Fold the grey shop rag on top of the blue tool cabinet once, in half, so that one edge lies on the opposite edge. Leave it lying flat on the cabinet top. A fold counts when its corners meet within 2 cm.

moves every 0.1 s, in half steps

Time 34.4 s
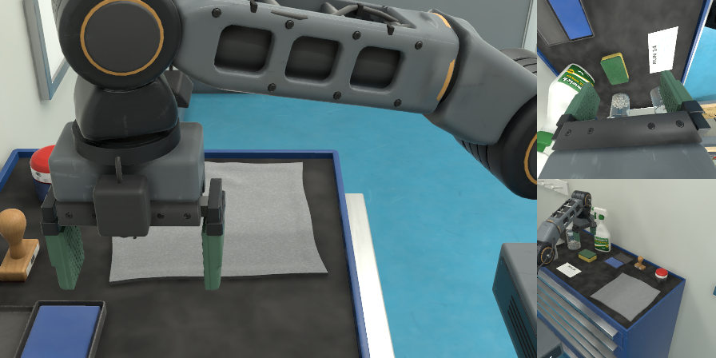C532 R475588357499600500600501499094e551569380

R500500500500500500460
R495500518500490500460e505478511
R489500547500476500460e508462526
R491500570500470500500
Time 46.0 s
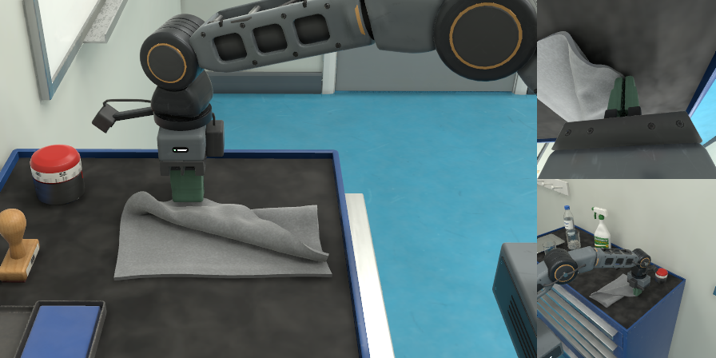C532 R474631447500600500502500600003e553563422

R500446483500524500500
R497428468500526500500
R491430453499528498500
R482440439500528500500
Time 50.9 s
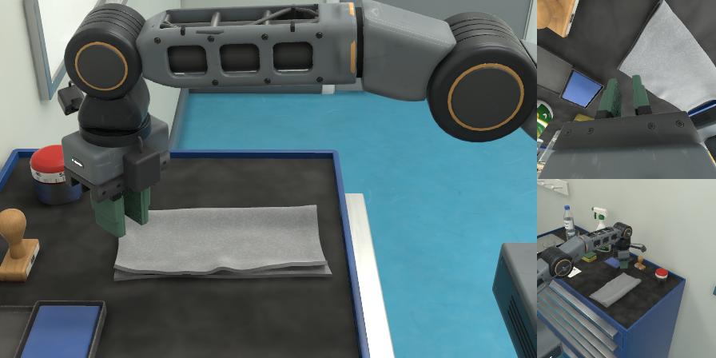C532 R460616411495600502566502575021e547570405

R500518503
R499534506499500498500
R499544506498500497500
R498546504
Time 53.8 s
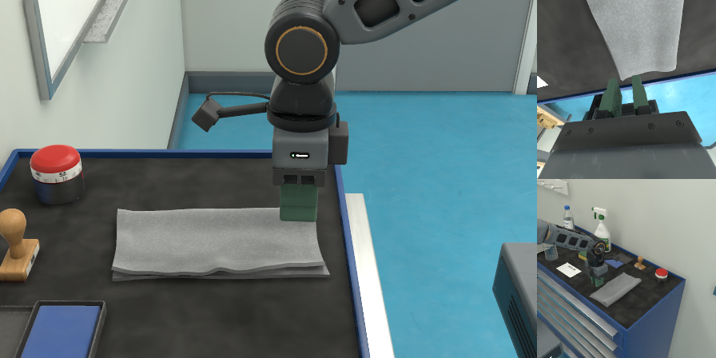C532 R509615415499600499504501600020e584527406

R526516502502478499500
hold
hold
hold
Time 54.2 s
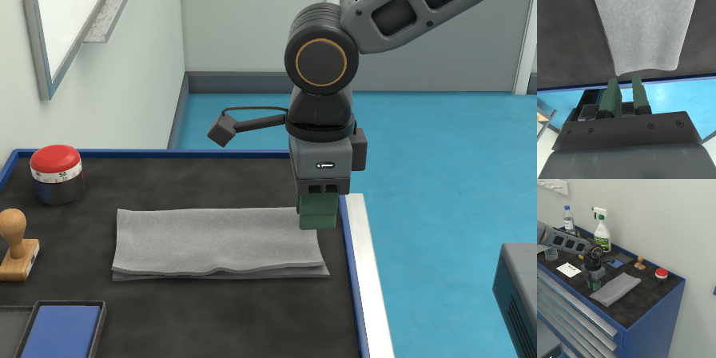C532 R512617415500600500494500600020e586526406

R500516500
R498532501
R497542500
R499544498
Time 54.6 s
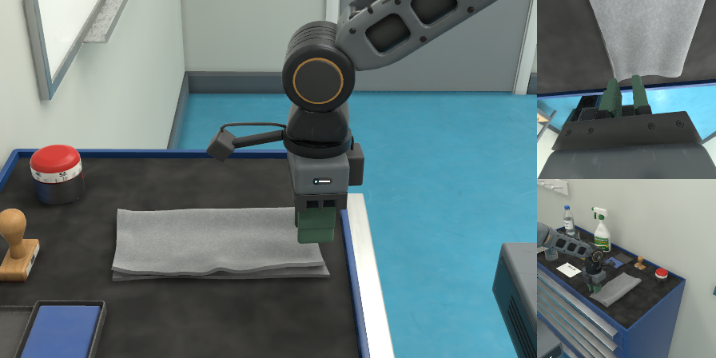C532 R511623415500600500494500600020e583528406

R500538493
R501530487
R502524489
R501518494
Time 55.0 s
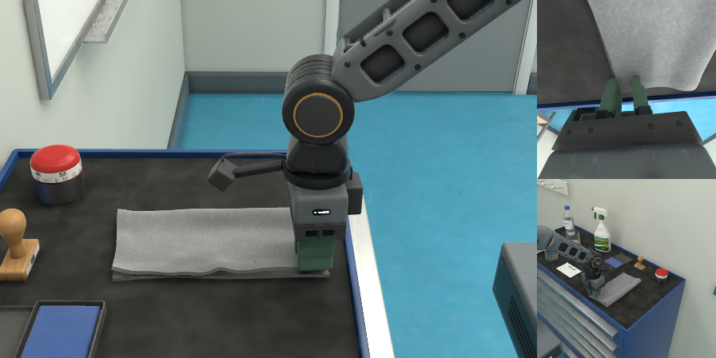C532 R512630413500600500494500600020e579530406

R500510500
hold
hold
R500478500
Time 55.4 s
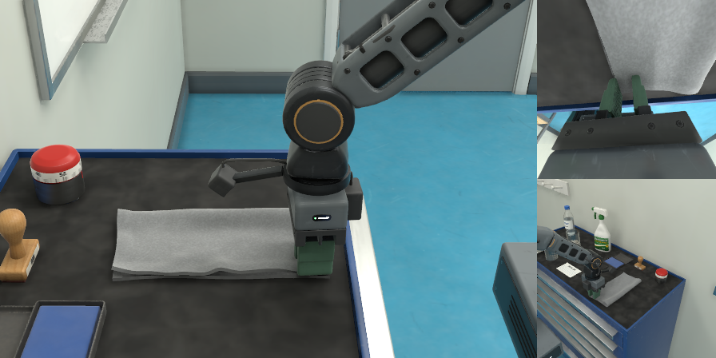C532 R512631413500600500494500600020e579530406

R504452502
R507430507
R511420512
R518416522
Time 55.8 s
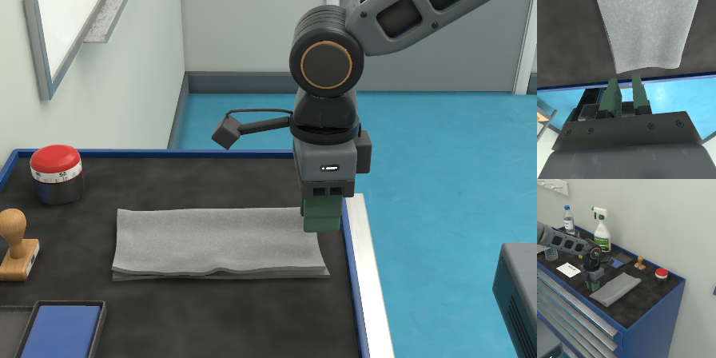C532 R513615415500600500494500600020e587526405

R525418529
R533430536
R534448537
R531464534
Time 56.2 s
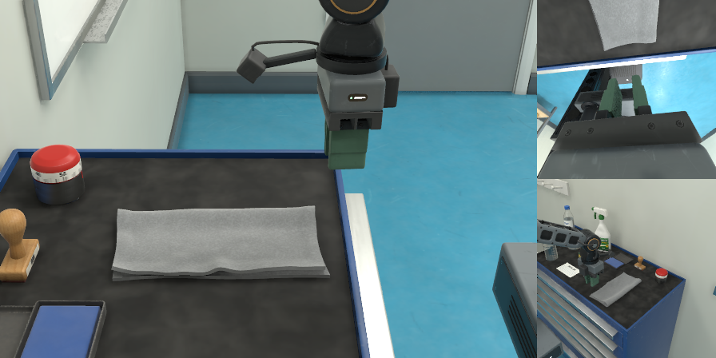C532 R520601422500600500494500600020e597522406

R524476527
R513488515
hold
hold
R500502500500498500500
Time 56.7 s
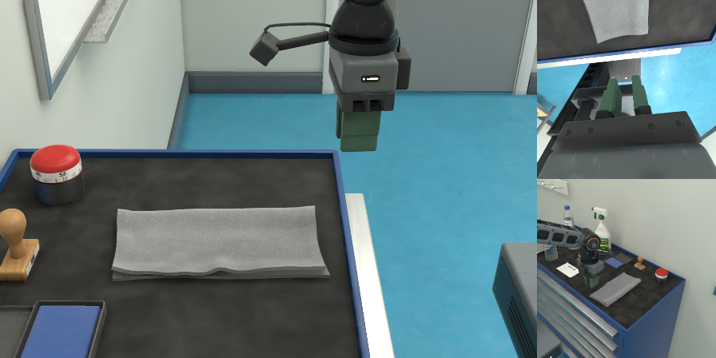C532 R523599425500600500494500600020e601521406

hold
hold
hold
hold
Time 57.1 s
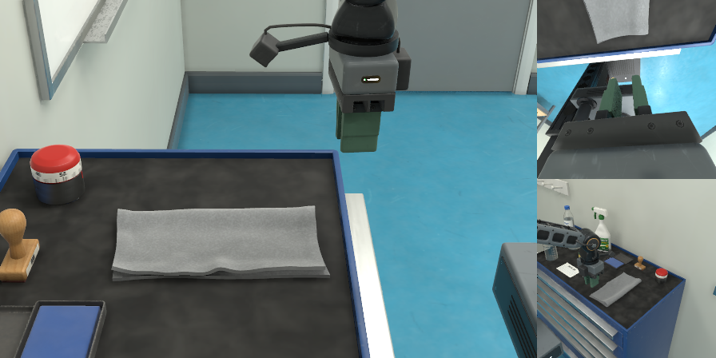C532 R523599425500600500493500600020e601521406

hold
hold
hold
hold
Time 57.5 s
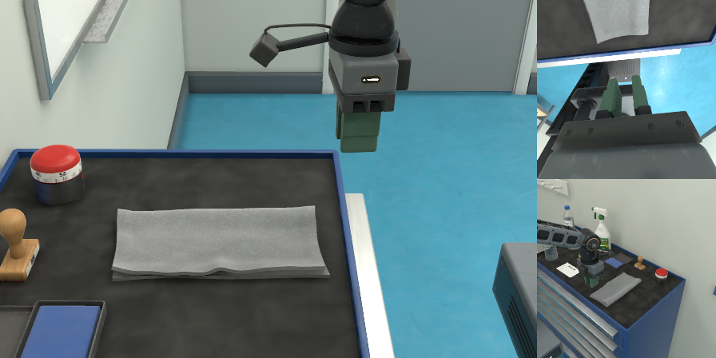C532 R523599425500600500493500600020e601521406

done
